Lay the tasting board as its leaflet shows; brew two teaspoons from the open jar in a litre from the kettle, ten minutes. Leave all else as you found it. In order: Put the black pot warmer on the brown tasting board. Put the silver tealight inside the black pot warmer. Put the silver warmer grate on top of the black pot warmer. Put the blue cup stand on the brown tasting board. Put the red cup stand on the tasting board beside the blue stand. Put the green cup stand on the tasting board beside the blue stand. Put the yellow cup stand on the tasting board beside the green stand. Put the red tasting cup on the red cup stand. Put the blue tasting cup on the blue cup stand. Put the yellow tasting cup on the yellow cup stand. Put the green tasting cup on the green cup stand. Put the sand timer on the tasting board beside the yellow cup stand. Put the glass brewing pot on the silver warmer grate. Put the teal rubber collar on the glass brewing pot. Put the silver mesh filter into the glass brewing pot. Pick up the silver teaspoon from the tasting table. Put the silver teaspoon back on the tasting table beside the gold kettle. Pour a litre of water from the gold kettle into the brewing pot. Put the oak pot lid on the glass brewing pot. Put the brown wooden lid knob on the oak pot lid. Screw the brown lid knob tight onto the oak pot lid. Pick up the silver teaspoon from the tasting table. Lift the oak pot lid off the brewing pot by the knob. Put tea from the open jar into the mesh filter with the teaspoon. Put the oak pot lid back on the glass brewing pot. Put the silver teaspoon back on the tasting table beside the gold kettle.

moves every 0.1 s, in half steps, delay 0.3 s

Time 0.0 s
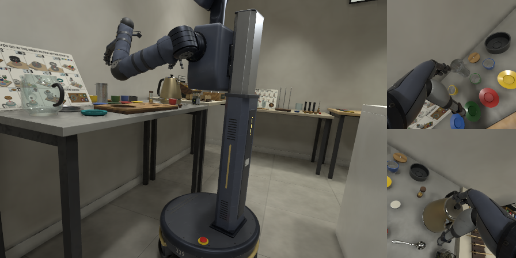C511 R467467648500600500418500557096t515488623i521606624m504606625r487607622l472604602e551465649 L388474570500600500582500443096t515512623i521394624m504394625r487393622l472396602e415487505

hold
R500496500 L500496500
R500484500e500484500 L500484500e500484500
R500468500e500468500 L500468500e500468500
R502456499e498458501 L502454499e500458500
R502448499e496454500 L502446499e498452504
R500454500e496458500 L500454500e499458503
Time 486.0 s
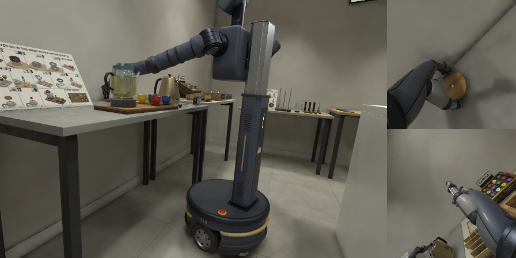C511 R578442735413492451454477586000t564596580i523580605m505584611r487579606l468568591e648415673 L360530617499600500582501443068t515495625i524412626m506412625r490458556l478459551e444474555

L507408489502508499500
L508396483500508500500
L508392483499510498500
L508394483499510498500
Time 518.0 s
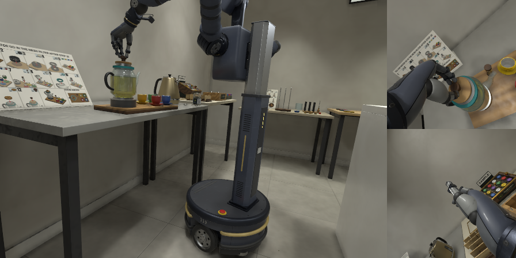C511 R578442735413492451454477586000t564596580i523580605m505584611r487579606l468568591e648415673 L417469507499600502587501450020t515471625i524436625m506436625r490460565l479461559e508398466

L497508499498566501500t500498499m500503499r500499498l500499498
L497508499499594498500e440596472
L497508499499606498500e421582491
L497508499498608501500e408566508
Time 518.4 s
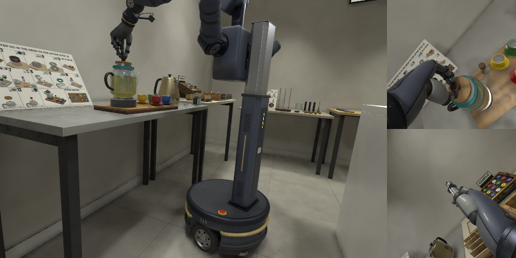C511 R579442735413491451454477586000t564596580i523580605m505584611r487579606l468568591e648415673 L417469507499600501566502425020t515470624i523436625m506435625r490460562l479460556e505411460

L500506500498610501500e402556521
L500508500497610499500
L497508499497608499500
L497506499499600498500t499495499m500501500l500500501
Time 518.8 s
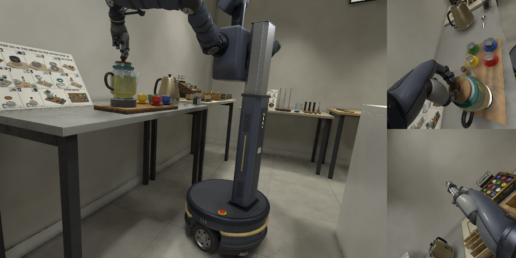C511 R579442735413492451454477586000t564596580i523580605m505584611r487579606l468568591e648415673 L417469507498600501502501400020t516471623i523436625m506436624r490459561l479460555e491424459

L499502498499564498500
L500500500t499497500i500501500
L500500500497500499500t500499500i500501500m500501500l500500499
L500500500499490498500t500501500i500499500m500500499l500500499
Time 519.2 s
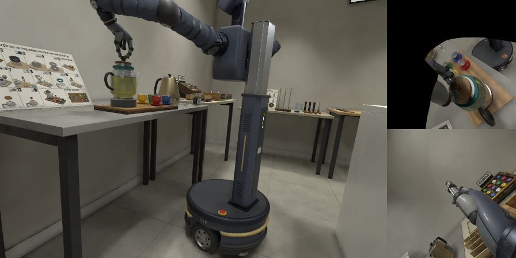C511 R578442735413492451454477586000t564596580i523580605m505584611r487579606l468568591e648415673 L417469508499600502433501426020t516471623i523436625m506436624r490459561l478460556e472434467

L500502500500478500500t500503500i500498500m500498500
L499502498500464500500t501504500i500496500m500496500
L502500499500440500500t501505500i500495500m500495500
R502500499 L502500499500418500500t500510500i500489500m500489500r500500502l500500502
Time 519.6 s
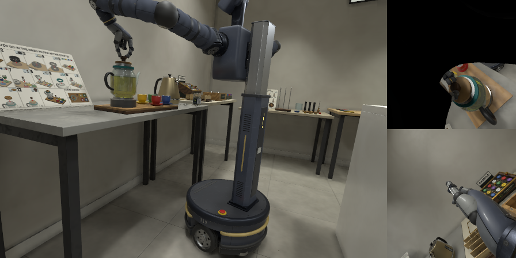C511 R578442735413492451454477586000t564596580i523580605m505584611r487579606l468568591e648415673 L417469508499600501436501423022t515472624i523435625m506436624r490459561l478460555e471434467

L502498499502408499500i500490500m500490500
L502498499502406499500t499507501m500492501r500500502
L500500500502406499500r500500502l500500502
L500500500503406501500r500500502
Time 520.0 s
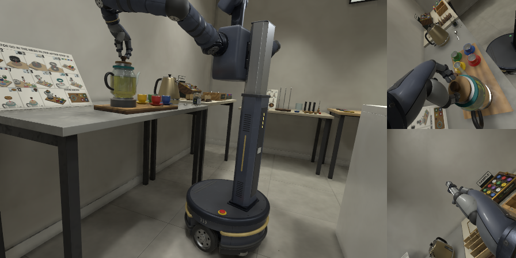C511 R578442735413492451454477586000t564596580i523580605m505584611r487579606l468568591e648415673 L417469507500600501487501401042t515481624i523425625m506425624r490459563l478460557e484427461

L500498500501406502500r500500502
L500498500500406500500l501501501e567412519
L500498500500408500500l501501501
L501498502501414502500e528372570
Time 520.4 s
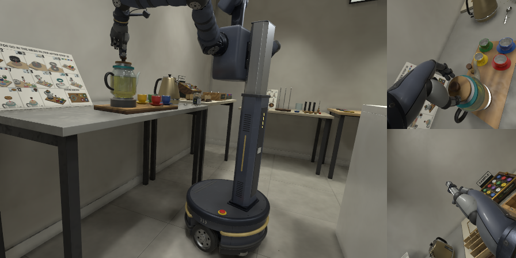C511 R578442735413492451454477586000t564596580i523580605m505584611r487579606l468568591e648415673 L417469507500600501547501412048t515485625i523422625m506422625r490459565l478460558e498419458

L500498504501446502500
hold
hold
hold
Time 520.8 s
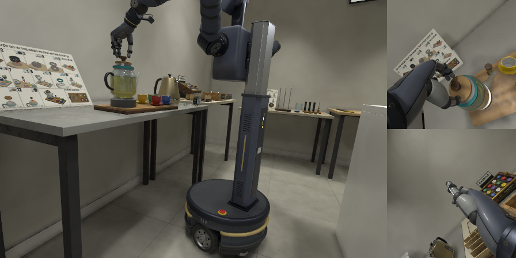C511 R579442735413491451454477586000t564596580i523580605m505584611r487579606l468568591e648415673 L417469508500600501592501460048t515485625i523422625m506422625r490459566l479461559e508392470

L499502498500500500500
hold
L501498502500502500500t500492500i500507500m500507500
L500500500500504500500t500487500i500512500m500512500
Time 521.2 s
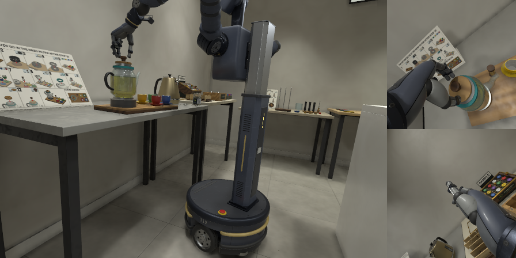C511 R578442735413492451454477586000t564596580i523580605m505584611r487579606l468568591e648415673 L417469507499600501592501461048t515485625i523422625m506422625r490459566l479461559e508392471

L499500498500508500500t500488500i500512500m500512500
L499500498500510500500t500488500i500512500m500512500
L500500500500510500500t500493500i500506500m500506500
L500500500500508500500t501493498i500502499m500502499r500500499l500500499
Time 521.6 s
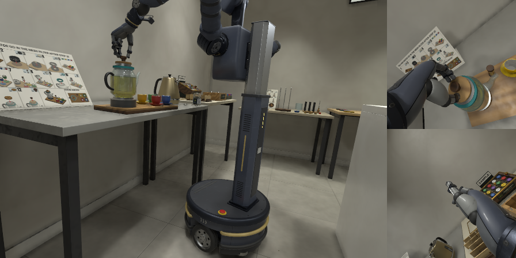C511 R578442735413492451454477586000t564596580i523580605m505584611r487579606l468568591e648415673 L417469507499600501591501458027t515474625i523433625m506432625r490459566l479461559e508394469

L502504499500510500500t501493497r500500497l500500498
L502506499500514500500t501491497i499503499m500503498l500500497
L500506500500520500500t501491498i499507499m500506499r500500497
L500506500500530500500l500499498
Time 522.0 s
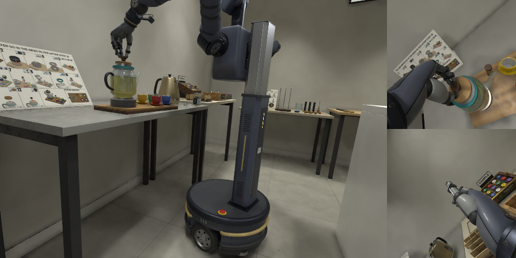C511 R579442735413492451454477586000t564596580i523580605m505584611r487579606l468568591e648415673 L417469507499600501588501453020t515471625i524436625m506436625r490459565l479461559e508397467

L500508500499548498500e479566471
L500510500499578498500e456586471
L499510498498600501500e432590482
L499508498498610501500e418576497
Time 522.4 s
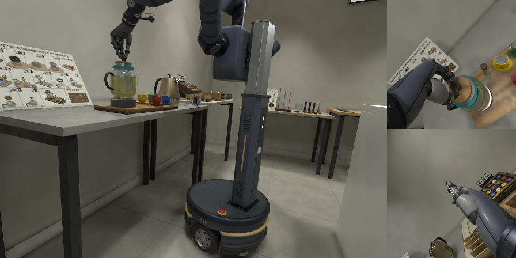C511 R579442735413491451454477586000t564596580i523580605m505584611r487579606l468568591e648415673 L417469507499600501573502432019t515471625i524436626m507437626r490459562l478460556e506408461

L499508498497610499500
L499508498499610498500
R497500499 L501508497499608498500
L501510497497608499500
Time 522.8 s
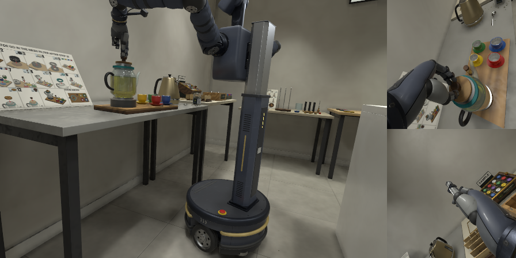C511 R579442735413492451454477586000t564596580i523580605m505584611r487579606l468568591e648415673 L417469508498600501504501400019t515470625i524436626m507437626r490459562l478460556e489425460

L499508498497588499500
L499504498497546499500
L500502496497512499500t500495499i500503499m500502499
L500502496499496498500t499500500i500501500m500501500
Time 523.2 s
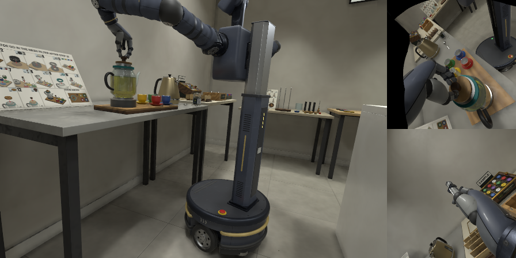C511 R578442735413492451454477586000t564596580i523580605m505584611r487579606l468568591e648415673 L417469508499600502439501421019t515471625i524437626m506437625r490459562l478460556e474433466

L499502498499486498500t500502500i500498500m500498500
L500504500499474498500t500503500i500497500m500497500
R500500500 L500504500500454500500t500504500i500495500m500496500
L499502498500430500500t501507500i500492500m500492500r500500501l500500501
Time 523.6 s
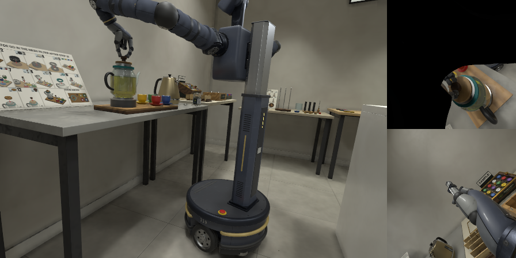C511 R578442735413492451454477586000t564596580i523580605m505584611r487579606l468568591e648415673 L417469507499600502433501426020t514471625i524437626m507437626r490459562l478460556e470435468

L501498497500412500500t501513500i499487500m500487500r500500502l500500502
L502498499502406499500t501510500l501501503
L503498501502406499500i500494500r500500502
L500500500502406499500t500501500r500500502l500500501
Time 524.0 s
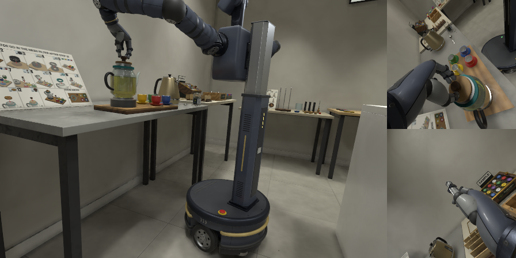C511 R578442735413492451454477586000t564596580i523580605m505584611r487579606l468568591e648415673 L417469507499600500476500403037t515479625i524427626m507428626r490459563l478460556e482429462

L500500500501404502500l500500501
L500500500501404502500r500500501
L500498500503408501500e558408525
L500498500500412500500
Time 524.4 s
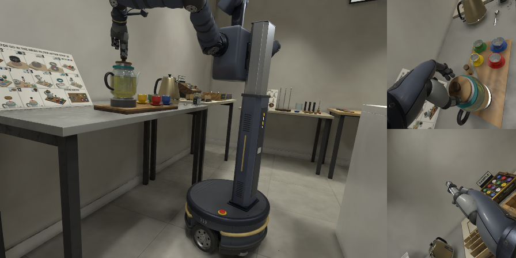C511 R578442735413492451454477586000t564596580i523580605m505584611r487579606l468568591e648415673 L417469507500600500545500411049t515485625i524421626m507421626r490460565l479460559e499418458

L501498502500424500500
L500498504501458502500
hold
hold
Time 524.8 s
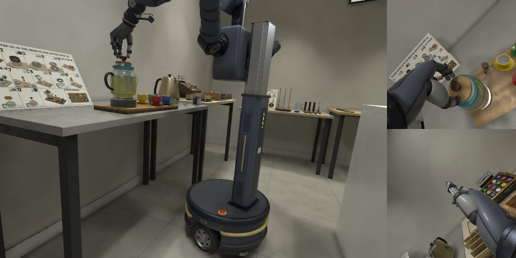C511 R578442735413492451454477586000t564596580i523580605m505584611r487579606l468568591e648415673 L417469507500600501587500451049t515485625i524421626m507421626r491460565l479461559e507402464

L498500497500500500500
L499500498
Lt500494500i500507500m500506500
L501500502500504500500t500487500i500513500m500512500
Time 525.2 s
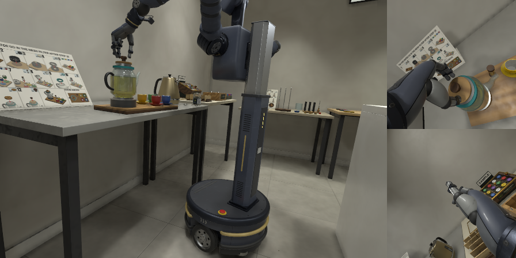C511 R578442735413492451454477586000t564596580i523580605m505584611r487579606l468568591e648415673 L417469507499600501592501461049t515485625i524421626m507421626r490460565l479461559e508393470

L500500500500508500500i500513500m500512500
L499500498500510500500t500488500i500514500m500513500
L499500498500510500500t500489500i500507500m500511500
L500500500500510500500t500500499i500502499m500503499
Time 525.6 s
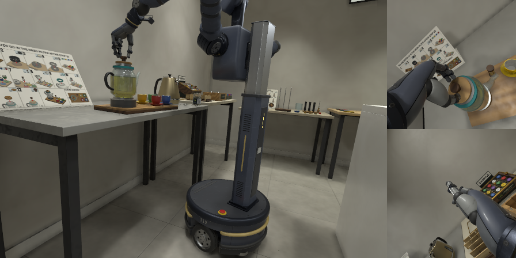C511 R578442735413492451454477586000t564596580i523580605m505584611r487579606l468568591e648415673 L417469508500600501591501459028t515475625i524433626m507432626r490460565l479461559e508394469

L502502499500510500500t500493497i499505498m499503498
L502506499500512500500t500492496r500500498l500500498
L500506500500518500500t500490498i499505499m500504499
L500508500500528500500m500504499r499500497l500500498
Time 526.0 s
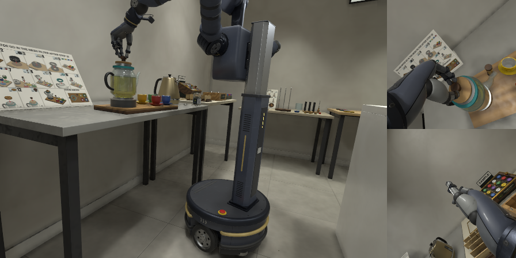C511 R578442735413492451454477586000t564596580i523580605m505584611r487579606l468568591e648415673 L417469507499600501588501452020t515473625i524438625m506437626r490460565l479461559e508399466

L499510498500544500500i499505499
L499510498499572498500l500500499e460582471
L497510499497598499500t501492498e434584482
L497510499500608500500
